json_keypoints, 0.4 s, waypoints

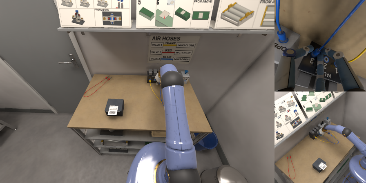R 765 -15 45, 50 0 -87, -1 100 0, 15, tips 0 -30 145, 8 5 147, -6 4 147. Base. Camera 19 154 695, 68 3 -73, 4 -100 0
{"arm": {"points": [705.1, -15.4, 148.7, 765.0, -32.8, 44.7, 764.8, 2.4, 44.7], "thumb": [0.0, -29.6, 145.2], "index": [8.4, 4.6, 147.3], "middle": [-6.2, 4.3, 146.7]}, "base": [0.0, 0.0, 0.000]}

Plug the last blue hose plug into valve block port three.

{"arm": {"points": [702.2, -14.5, 157.5, 761.8, -38.8, 53.2, 762.2, 10.0, 53.6], "thumb": [0.0, -29.9, 145.4], "index": [6.9, 4.2, 146.7], "middle": [-28.7, 6.7, 152.8]}}
